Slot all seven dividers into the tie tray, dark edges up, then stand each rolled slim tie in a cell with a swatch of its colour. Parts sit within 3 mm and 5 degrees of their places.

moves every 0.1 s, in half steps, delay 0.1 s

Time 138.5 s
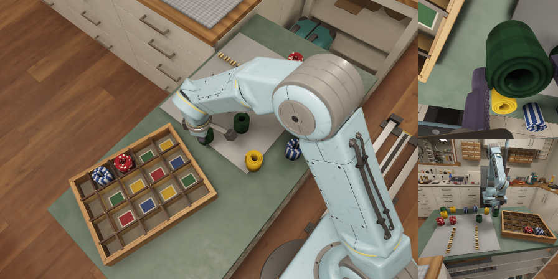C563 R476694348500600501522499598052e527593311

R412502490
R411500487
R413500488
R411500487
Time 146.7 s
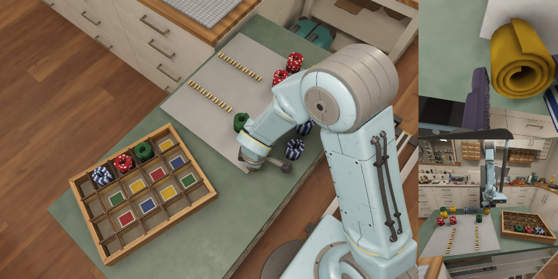C563 R517714333500600501522499598053e541587313

R500464500
R500442500
R497430501
R485430505
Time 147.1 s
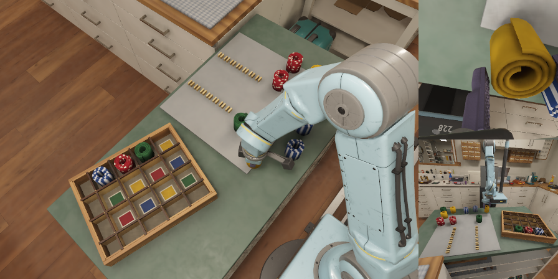C563 R517702333500600501522499598053e548580306

R467440509
R438466517
R415490521
R405502524
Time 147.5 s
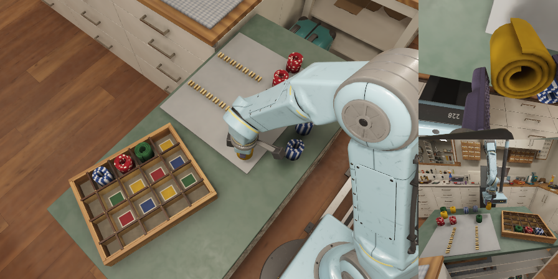C563 R505694337500600500522499598053e545580304

R405500524
R407498524
R405500525
R405500525
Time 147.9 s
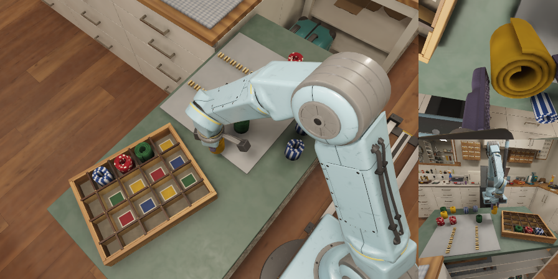C563 R483694342500600500522500598053e534587309

R405500524
R405500524
R405502524
R405502524
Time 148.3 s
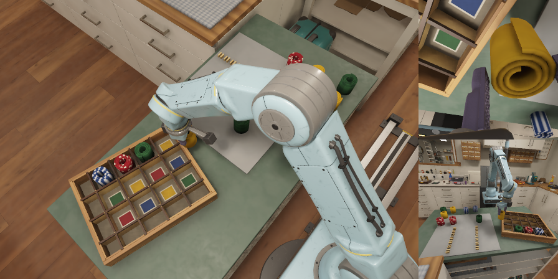C563 R462694347501600500522500598053e521598313

R410506521
R433526517
R457548511
R478560507
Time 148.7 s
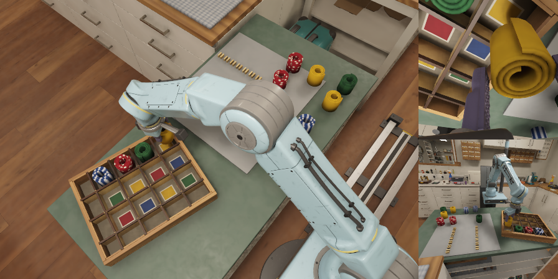C563 R447699351500600500521500598053e510610315

R494562504e487536518
R502552501
R502536501
R498516499
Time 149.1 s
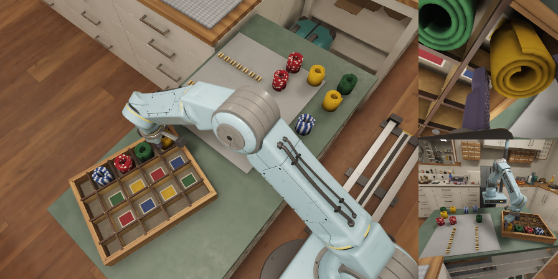C563 R446711352500600501522499598053e507617318

R500506500
hold
hold
R500504500
R499508497
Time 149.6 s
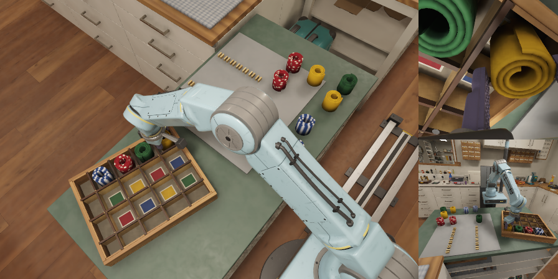C563 R446711352500600501522499598053e507617319

R499508497
R500506500
R502504501
hold
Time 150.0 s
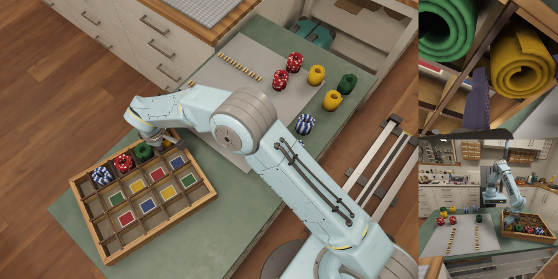C563 R446713351500600501522499598053e507618319

hold
R500502500500500500514
R500502500500500500508
hold
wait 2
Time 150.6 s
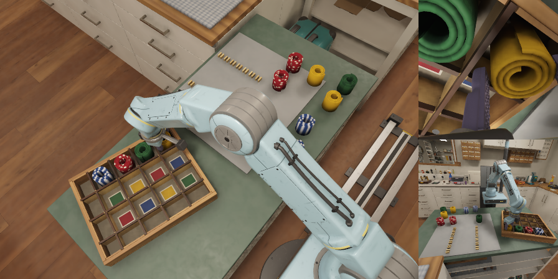C563 R446713351500600501521499598059e507618319

hold
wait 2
R501496498
R500490496
R500478496
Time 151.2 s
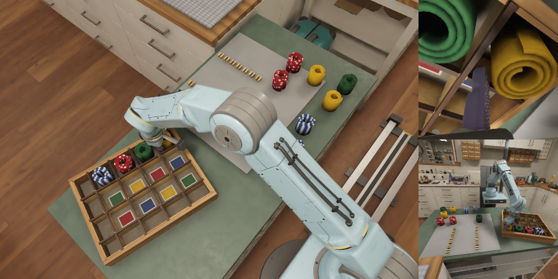C563 R446713351500600501522499598061e507617318

R503466499
R516460502
R534462507500500500504
R561478515
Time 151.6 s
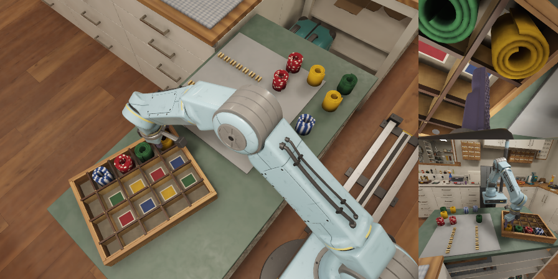C563 R449705351500600501522499598061e511611317

R584492522
R595498526
R594500523
R594500523
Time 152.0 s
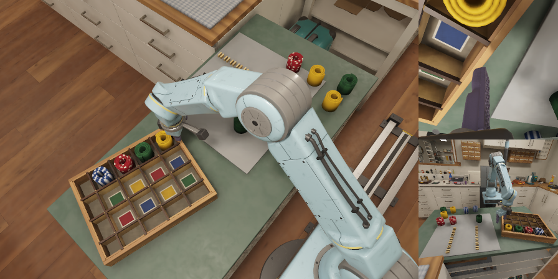C563 R467703356500600501522499598065e523603320

R595500526
R593500525
R591500524
R593500525
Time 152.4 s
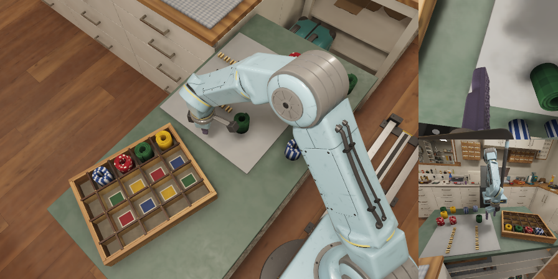C563 R487704361500600501521499598065e535597322

R591500524499500497504
R578504519
R559508514500500500500
R534516507
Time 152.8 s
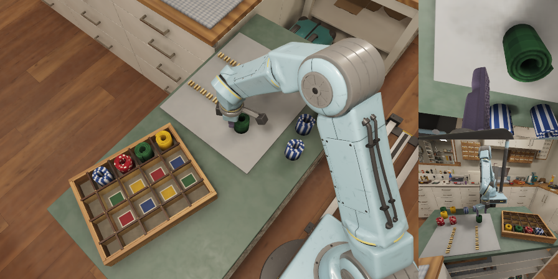C563 R506704366501600500522499598065e545594324

R514522503500500500504
R500518500500500500497
hold
hold
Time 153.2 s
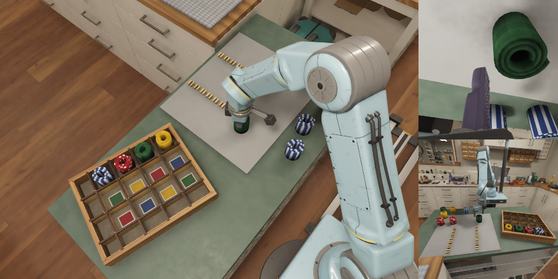C563 R509708366500600501522499598066e545596326

R500500500
hold
hold
R500510500
R501518503
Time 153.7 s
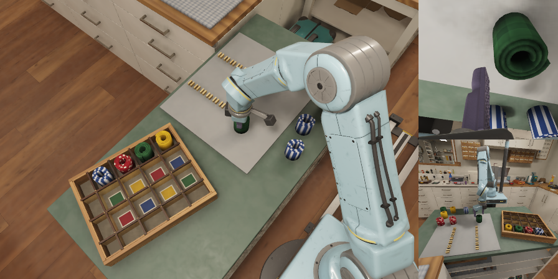C563 R509708366500600501522499598066e545596326

R500524504
R500522504
R502516505
R502510505
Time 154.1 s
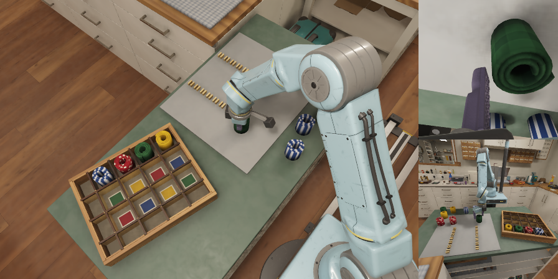C563 R509713367500600500522500598066e544599329

R501506503
hold
hold
R500498500500500500482
hold
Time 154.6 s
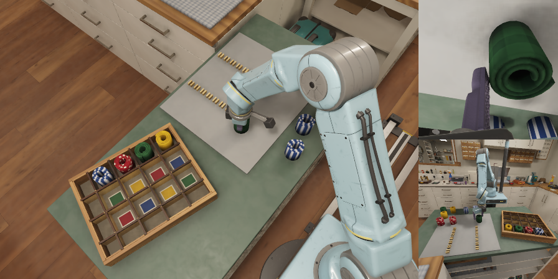C563 R509714368500600501522499598066e544600329

hold
hold
hold
hold
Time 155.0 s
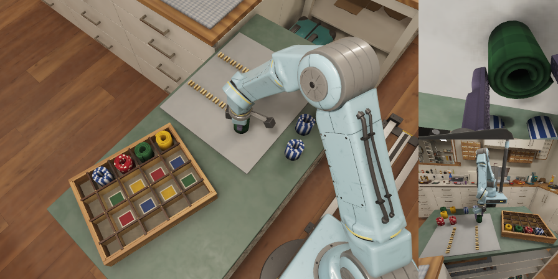C563 R509714368500600500522500598052e544599329

R500500500500500500494
hold
hold
R500484500
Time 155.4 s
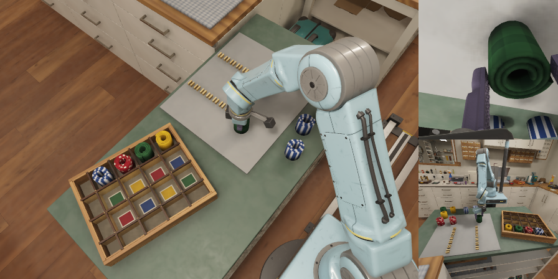C563 R509714368500600500522500598052e544599329

R500464500
R500442500
R499430497
R487430491
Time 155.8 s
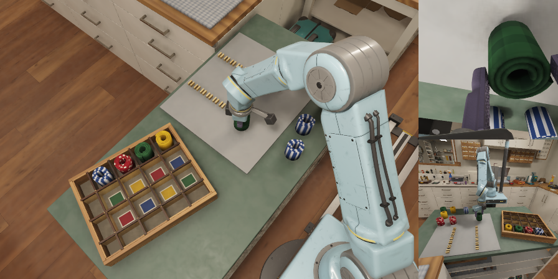C563 R509704368500600501522499598052e547593324

R472442483
R446466468e483486478
R425488454
R417500449
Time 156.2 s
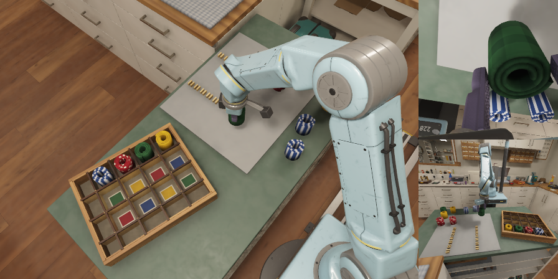C563 R500694362500600501522499598052e543590318

R415500448
R417500449
R419502449
R418502451
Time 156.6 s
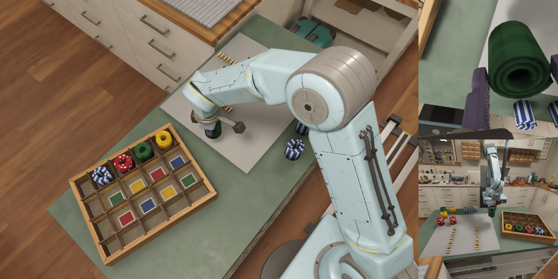C563 R482694351500600501522499598052e532591314

R417500449
R417500449
R417500449
R417500449
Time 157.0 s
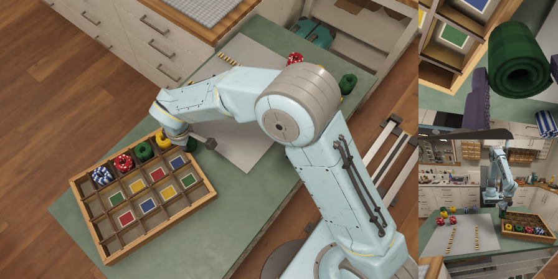C563 R463694340500600500522499598052e521595309

R417500449
R417500449
R416500451
R417500449
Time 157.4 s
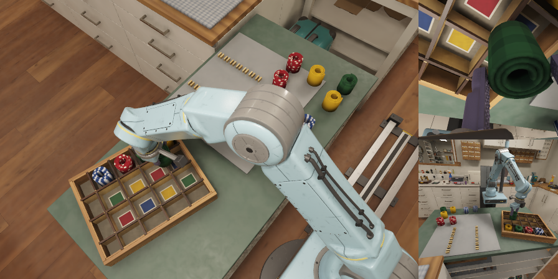C563 R445694328500600500522499598052e509601304

R418500447
R419500449
R417500449
R417502449
